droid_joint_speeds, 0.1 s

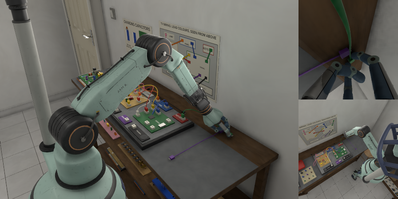R joints -8 55 88 -77 29 120, 657 -30 9, 44 -42 -80, 57 -55 60, 29, tips 0 29 102, 15 8 146, -19 10 147. Torso joints 320. Base. Camera -115 -676 758, 43 76 -49, 84 -53 -8

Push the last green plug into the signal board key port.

[-0.09, 0.05, -0.15, 0.49, 0.38, 0.04, 0.80, 0.000, 0.000, 0.000, 0.000, 0.000, 0.000, 0.000, 0.000, 0.000, 0.000, 0.000, 0.000, 0.00]
